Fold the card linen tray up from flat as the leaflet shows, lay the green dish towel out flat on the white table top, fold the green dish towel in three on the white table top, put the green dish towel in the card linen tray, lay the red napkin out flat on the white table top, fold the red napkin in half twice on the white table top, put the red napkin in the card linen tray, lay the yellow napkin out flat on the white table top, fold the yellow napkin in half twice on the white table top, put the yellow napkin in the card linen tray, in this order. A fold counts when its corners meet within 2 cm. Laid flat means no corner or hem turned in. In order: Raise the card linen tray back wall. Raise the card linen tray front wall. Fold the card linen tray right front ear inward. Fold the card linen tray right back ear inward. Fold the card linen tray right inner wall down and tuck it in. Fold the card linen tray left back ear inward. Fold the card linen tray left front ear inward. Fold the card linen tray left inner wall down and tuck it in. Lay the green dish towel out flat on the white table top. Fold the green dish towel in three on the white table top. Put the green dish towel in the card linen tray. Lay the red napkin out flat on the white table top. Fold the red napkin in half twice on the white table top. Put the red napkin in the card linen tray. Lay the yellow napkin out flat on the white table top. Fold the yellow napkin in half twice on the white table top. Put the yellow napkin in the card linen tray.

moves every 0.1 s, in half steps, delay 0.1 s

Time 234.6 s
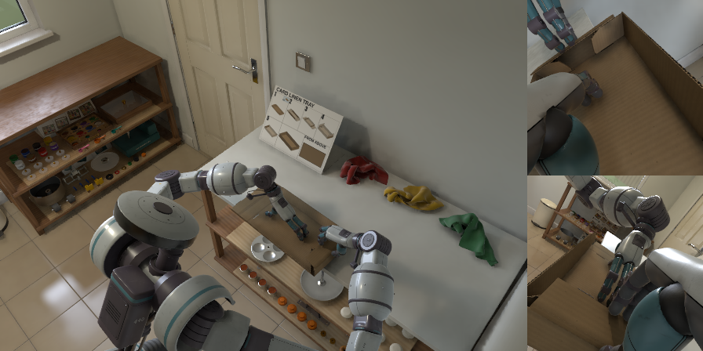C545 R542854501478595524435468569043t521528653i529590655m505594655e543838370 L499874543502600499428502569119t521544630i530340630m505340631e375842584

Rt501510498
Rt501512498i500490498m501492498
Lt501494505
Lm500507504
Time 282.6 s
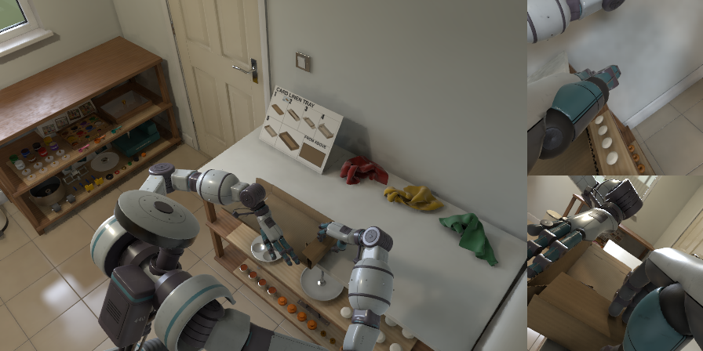C545 R542856507473593526432463563041t521528653i529588654m506590654e542844378 L488872513509599489437514577036t573372592i538322619m509310625e368834588

L510502511m496500501
L507502509m495501501e507490503
Rm500499500
Lm494500500
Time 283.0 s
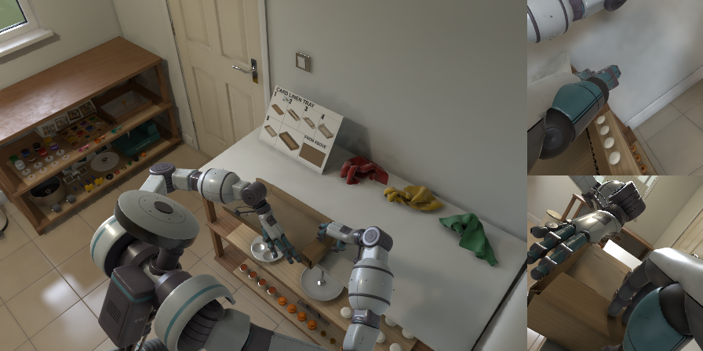C545 R542856507473593526432462563041t521528653i530588654m506590655e542844378 L489871515509599489438514577036t573372592i538322619m509309624e369834588

Lm495502502
Lm495502502
Lm495503503
Rm500499499 Lm495503503
hold
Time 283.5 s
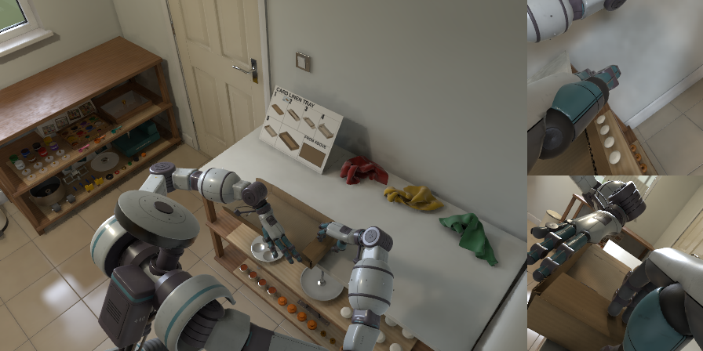C545 R542856507473593526432462563041t521528653i530588654m506589655e542844378 L489872515509599489438514577036t573372592i538322619m506309624e369833588

Rm500498499
Rm500499500 L498500502
Rm500500501 L485490494
L470476488m497502503
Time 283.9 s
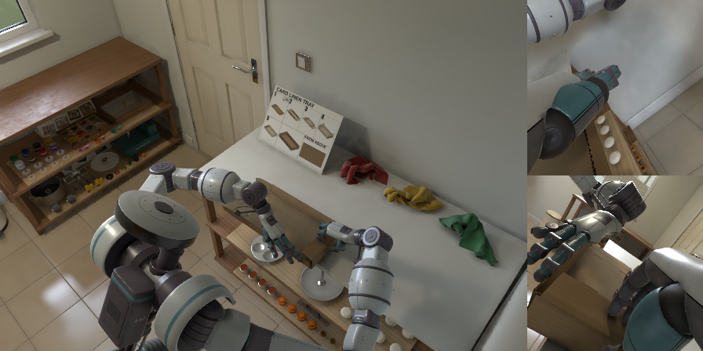C545 R542856507473593526432462563040t521528653i530588654m506588654e542844378 L489871515509599489438514577036t573372592i538322619m505310625e369833588

L467464495m501500501
Ri499500501 L471458510m503499499
Rm500501500 L476454528m504499498
L478448540500502502500
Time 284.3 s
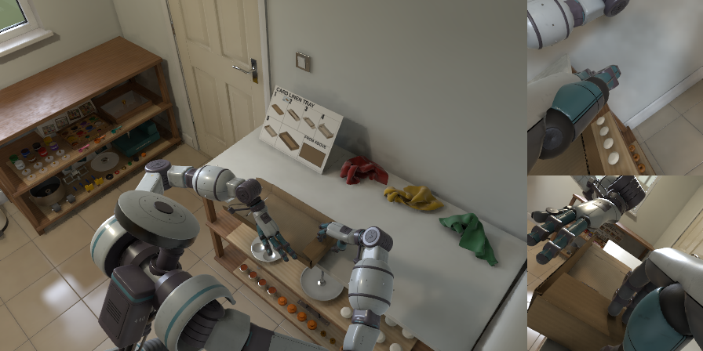C545 R542856507473593526432462563040t521528653i530588655m506588654e542844378 L483865514509599489437514576035t573372592i538322619m504311627e364830589

Rm500501500 L479446548500504502500
Ri500500499 L481448549e475468508
L489458550500504502500e483472507
Ri501500499 L498470551500506502500e495480505
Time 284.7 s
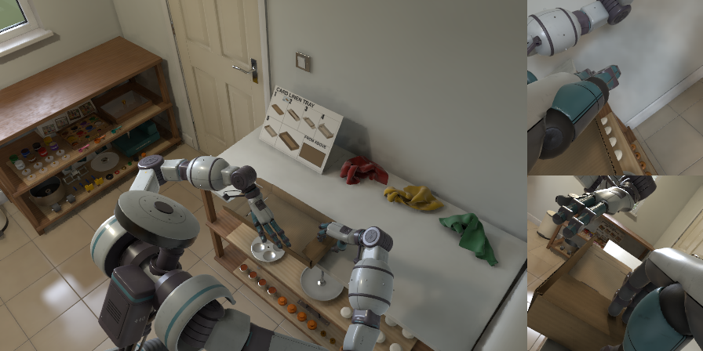C545 R542856507473593526432462563041t521528653i529589655m506589654e542844378 L479854523508599489438513577036t573372592i538322619m506311626e358824591

L513480559501508504500e510486502
Rm500499500 L525484569503508504500e525488502
L538486579505508503500e539488502
L548490588505508503500e551490502
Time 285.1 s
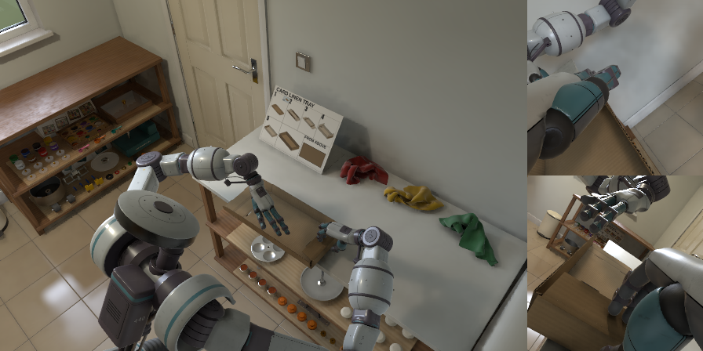C545 R542856507473593526432462563041t521528653i530589654m506589654e542844378 L481848535507599490442512581036t573372592i538322619m506311625e359820592

L561490594505510503500e565488500
Ri499499501m500500501 L567492595507510503500e577488498
L572498588507510503500e584486495
L577500579507510503500e590484490
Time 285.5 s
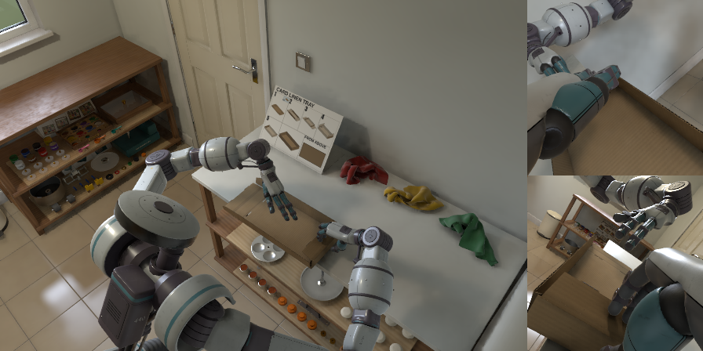C545 R542856507473593526432462563041t521528653i530589654m506589654e542844378 L492847554504600491448509585036t573372592i538322619m506311625e371819592

L585502568507510503500e601482485
L592504561507512503500e612480479
L597508554509512503500e619478470
Rm501499500 L603510549508512501500e624474461
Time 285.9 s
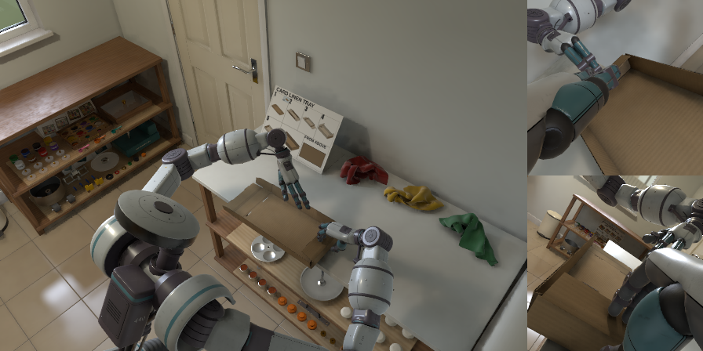C545 R542856507473593526432462563041t521528653i529588655m506589655e542844378 L508847569502600493455507589036t573372592i538322619m506311625e391816589

L601512541508512501500e624472453
L598518532508510501500e623472447
Ri501500499 L588518519508510501500
Rm500499499 L574516509506510501500
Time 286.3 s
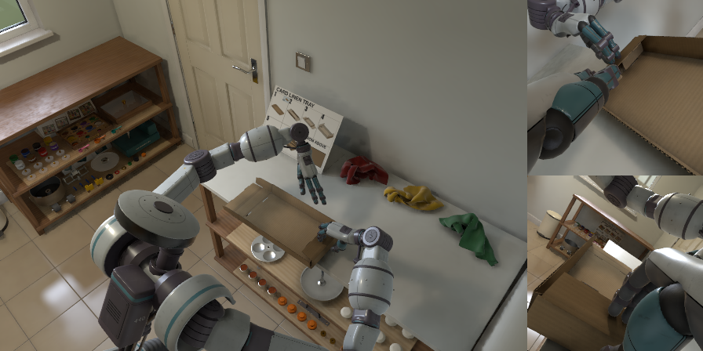C545 R542856507473593526432462563041t521528653i529588655m506589655e542844378 L528849578500600496462504593036t573372592i538322619m506311625e417811579

L559518499506510501500
L549518492506508501500
Rm499499500 L541528488
Ri500500501 L536540484504502499500
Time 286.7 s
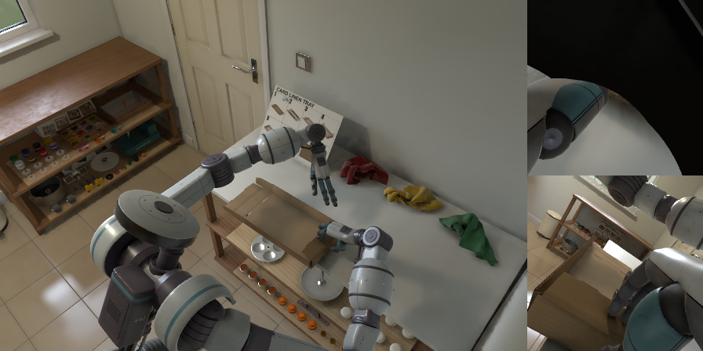C545 R542856507473593526432462563040t521528653i530588654m506589654e542844378 L541853579499600498469502595036t573372592i538322619m506311625e435807567

L534550483504502499500
Ri499500501 L532554481502504500500
L530556481
Rm500501500 L526554482502502500500
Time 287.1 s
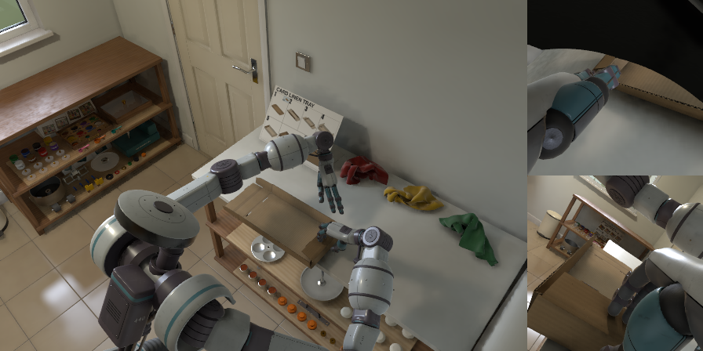C545 R542856507473593526432462563040t521528653i530588655m505588654e542844378 L548862575499600499471500596036t573372592i538322619m506311625e444809559

L516536487502502500500
hold
hold
Ri500500499
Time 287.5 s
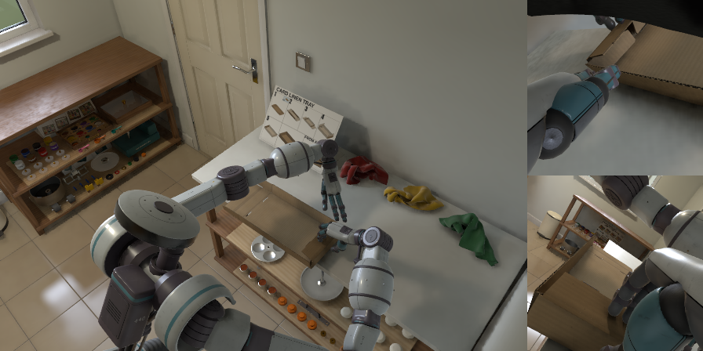C545 R542856507473593526432462563041t521528653i530589655m505589654e542844378 L551869572499600500472500596036t573372592i538322619m506311625e450811553

hold
L499502496
L495502493
L492500489500498498500
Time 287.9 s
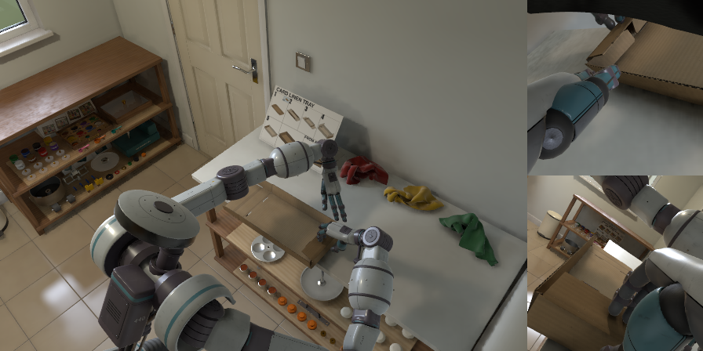C545 R542856507473593526432462563041t521528653i530589654m505589654e542844378 L551869572499600500472500596036t573372592i538322619m506311625e449811554

Ri500499500 L490500487e463512536
Rm501499501 L488500488
L488500486
L488500486
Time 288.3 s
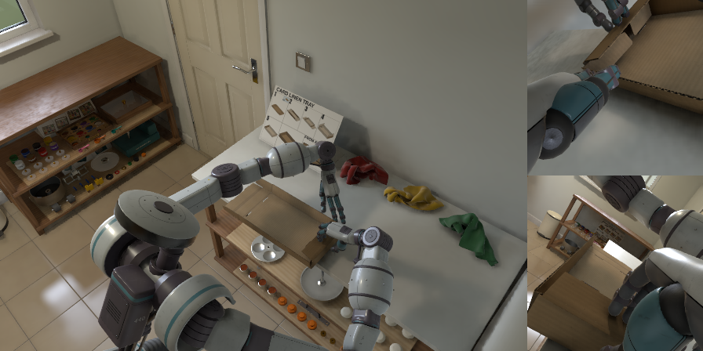C545 R542856507473593526432462563041t521528653i530589654m506589654e542844378 L549869570500600501471499596035t573372592i537323619m506311625e442813560

L490500489500500498500
hold
Rm499500500 Li503499499
hold
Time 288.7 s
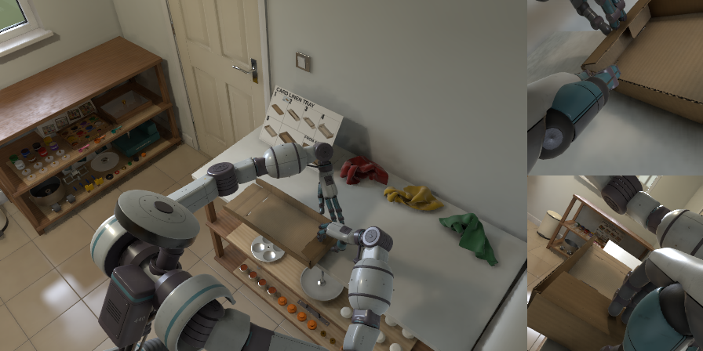C545 R542856507473593526432462563040t521528653i530588654m507588655e542844378 L547869568500600501470500595035t573372592i535323620m506311625e438815564

Li504499499
L498500498
Li504499498
Li504499498
Li504498498
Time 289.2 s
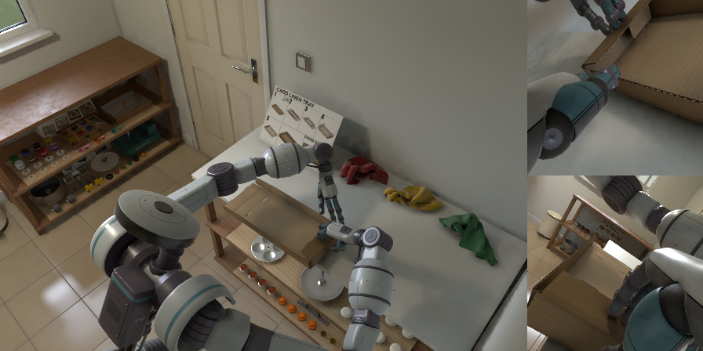C545 R542856507473593526432462563040t521528653i530588654m506589654e542844378 L547869568500600500470500595035t573372592i537323620m506311625e438816564

Li504499499
Rt501501500m500499500 Li504498498
R499502506498500498500t501503500
R498502512495500497500t501508499i500497500m500498500
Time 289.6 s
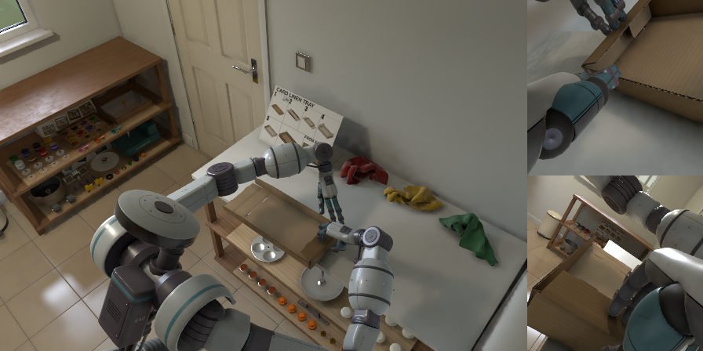C545 R542856507473593526432462563040t521528653i530588654m506589654e542844378 L547869568500600500470500595035t573372592i538323620m506311625e438816564

R499504518495500495500t501515497i500491499m500495499
R499504518493500493500t501518496i500488498m500494499 Li503498497
R496506517493500491500t502522493i500484496m500491498 Li502498497
R494506513493500491500t501513496i500489497
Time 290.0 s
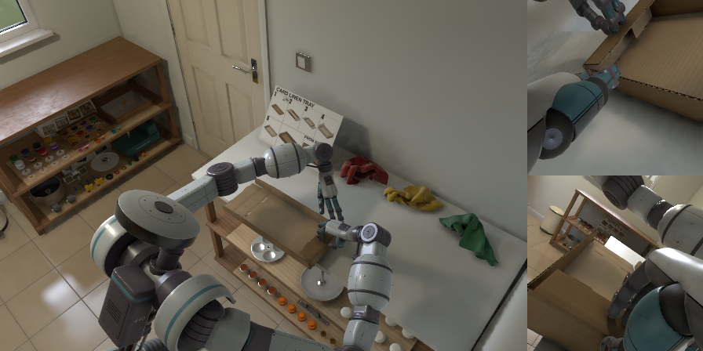C545 R541856509475594523431466564021t522541651i530582654m506584653e543843382 L547869568500600500470500595035t573372592i538323619m506311625e438816564

R493512509490500489500t500501500i500496499m500497500 Li502499498
R493514507488500488500t499495502i500502501m500501501
R495518507488500486500t499494502i500503501m500502501 Li501499499
R497522505490500487500i500503502 Li501500500
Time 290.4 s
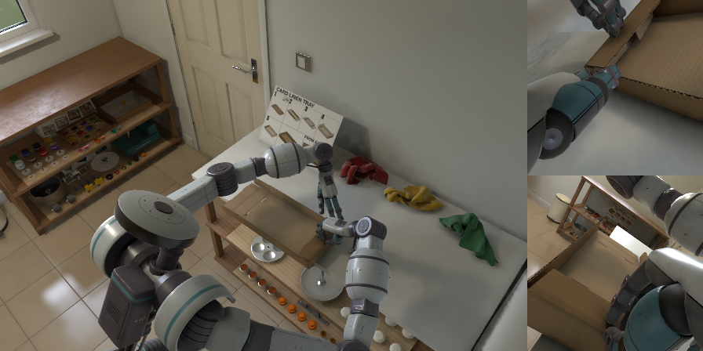C545 R541856511482597517429476566006t523549649i530574651m506577652e544841385 L547869568500600500471500596036t573372592i539322618m506311625e438816564

R499526504490498489500t499497502i500501502m500500501
R499530504491498493500t499498502 Li501499499
R499530504495500495500 L502504502i501499499
Rt499494503i500501500
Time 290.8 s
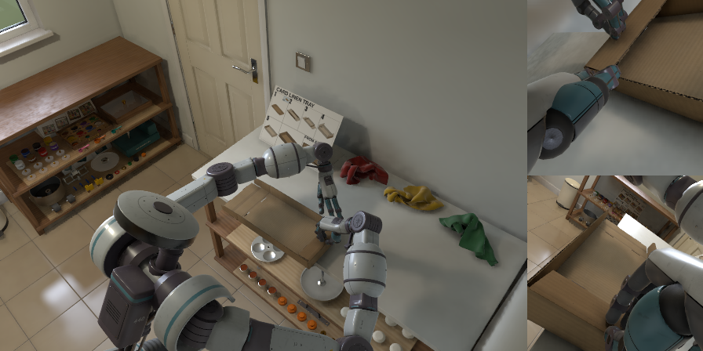C545 R541857511489599510427485567005t523551648i530575653m506578653e545839388 L547869567500600500471500596035t573372592i538323619m506311625e438816564

Rt499491503i500502500m500501500
Rt499489504i500502501m500501501
Rt498488504i500503501
Rt498488504m500501501
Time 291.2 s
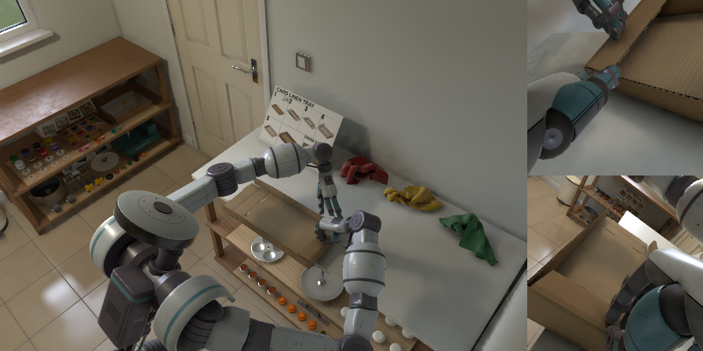C545 R541857511491599510427486567005t523551648i530575653m506578653e545839388 L547869567501600500471500596035t573372592i538323619m506311625e438816564

Rt498487504
Ri500502501m500502501
hold
Rt498487504 L502500502500500500500
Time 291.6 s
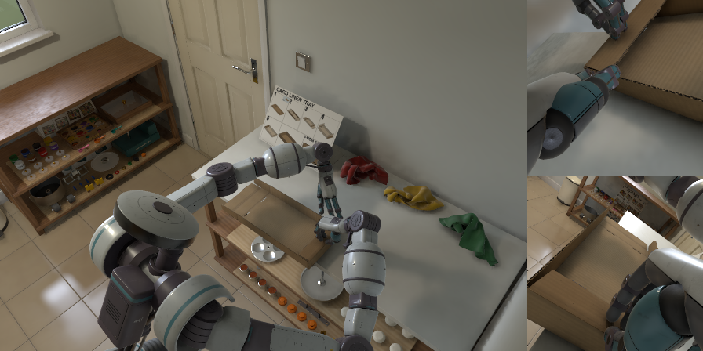C545 R541856511491599510427486567008t523550649i530578654m506578653e545839388 L547869567501600500471500596035t573372592i538323619m506311625e438816564

Ri500501500 L499484504500498502500
L493466507502496502500
L489454510502496502500
L487456510502494502500i500500501
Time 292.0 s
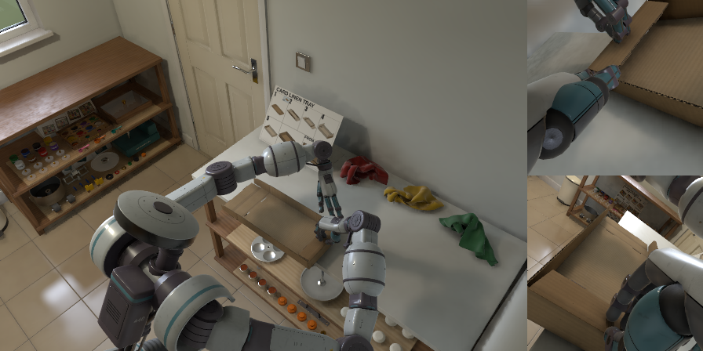C545 R541857511491599510427486567009t523550649i530579654m506578653e545839388 L546865568500600501469499595036t573372592i538322619m506311625e436814565

L483462505504490501500
L473472498507488503500i499501501e449488540
Re498506498 L455480487507484503500i499499499e431494549
Rt498488504 L441486475507480505500e417500551
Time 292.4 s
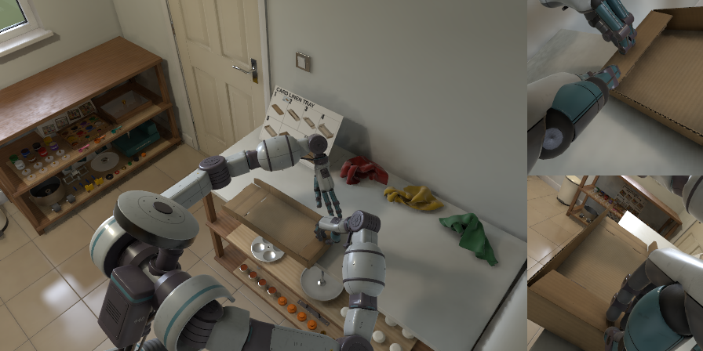C545 R541856511491599511427486567009t523549649i530580654m506578653e546839388 L541857568499600505463494593036t573372592i538322620m506311625e429811571

Ri500499500 L436490463507480505500i500498497e416502547
L439496457505482505500i500499498e425504540
Rt498489504 L454504463503486504500e444504529
L468512473502488502500i500501501
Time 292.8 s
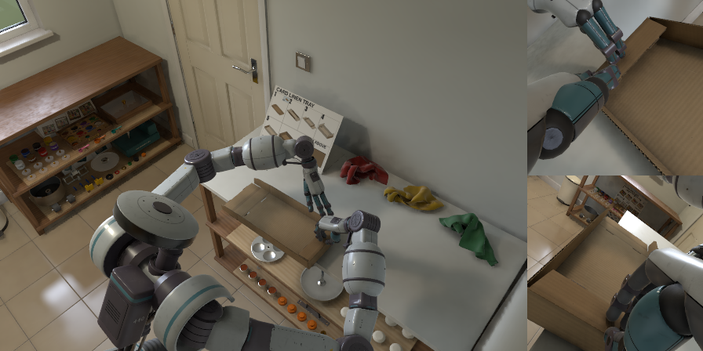C545 R540856511491599511427486567009t523549649i530579654m506578653e546838387 L528853561495599511451487586036t573372592i538322619m506311625e413811581

L479526483500492502500
Rt498488504 L484538488498496502500
L493538495
Ri500501500 L502526498
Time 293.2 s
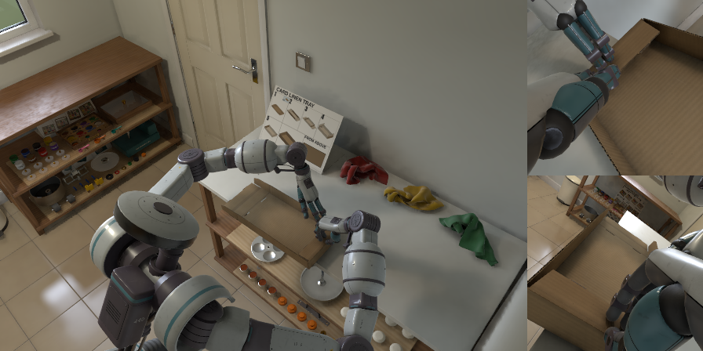C545 R540856511491599511427486567009t523549649i530579654m506578653e546839387 L522857557493599513446485583035t573372592i538323619m506311625e406813584

L506520499
Rt498487504 L506520499
L506522499m500501501
Rt498485505 L506522501m500501502
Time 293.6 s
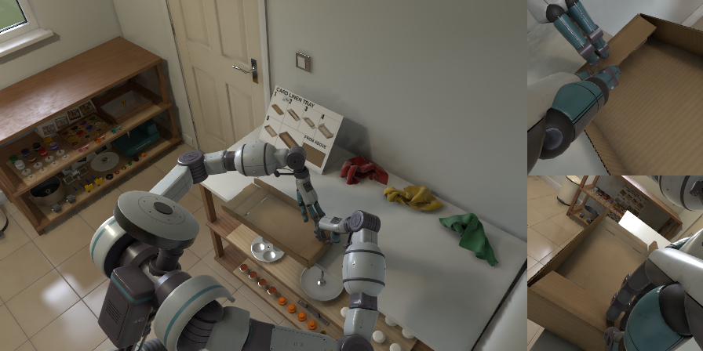C545 R540857511491599510427487567010t523549649i530580654m506580654e546839387 L522861556493599512446486583035t573372592i538323619m506310625e405816584

Rt498483505
R504504501500500500500t498480506 L504500501500500500500
Rt498477506 L502498502
Rt499487503
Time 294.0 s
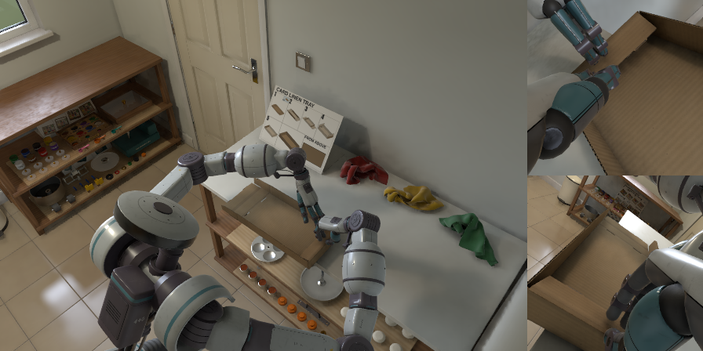C545 R541857511492599510427487567019t522540652i530580654m506580655e546838388 L522863556494599510445488583036t573372592i538323619m507310626e405817584

Rt500502500
Rt501507499 Lm498501501
hold
Rt500504499
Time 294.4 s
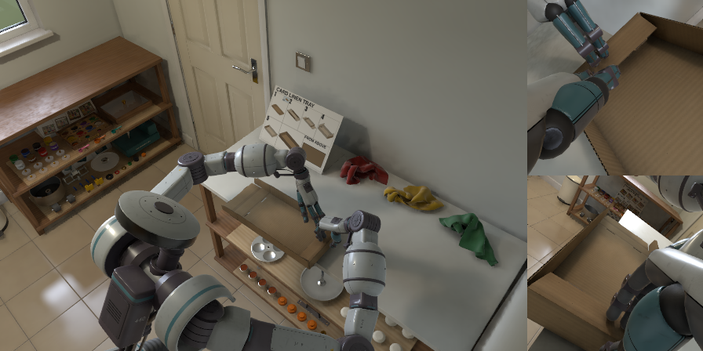C545 R541857511491599510427487567028t521532654i530580654m506580655e546839387 L522862556494599510445488583036t573372592i538323619m507310626e405817584

R500502502t500500499i500502500m500503500
R496502501t500497500i500504500m500504500 Lm499502502
R491504497498498502500t500498500i500502500m500502500
R489504496t500496500i500504500m500504500
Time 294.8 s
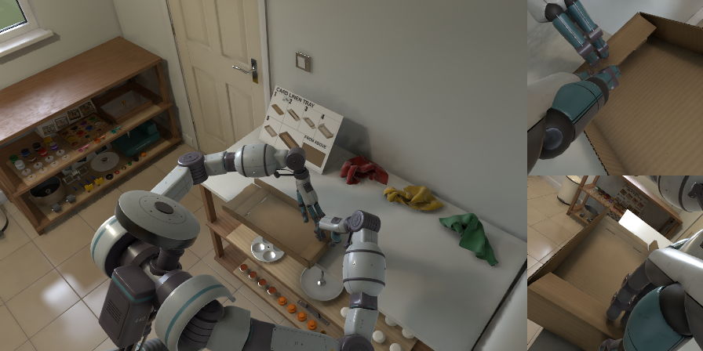C545 R541857511491599510427487567028t521534653i530582654m506582655e546839387 L522862556494599510446488583036t573372592i538323619m507310625e405817584

R490504498t500498500i500502500m500502500 Lm498502502
R491504497t500495500i500505500m500505500
R493504497498498502500t500493500i500507500m500507500
R496504499t500493500m500507500
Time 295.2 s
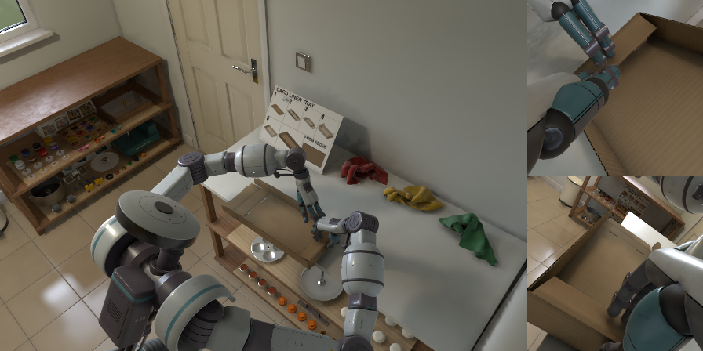C545 R538858511490599509426487566035t521531653i530586654m506586655e545839387 L522862556494599510446488583036t573372592i538323619m506310625e405817584

R498504500500500500500t500499500i499500500m500501500
R496508503500500498500t500499500i499500500m499500500
R496512503497500496500t500502500i500498500m500497500
R496514503495500495500t500504500m500499500
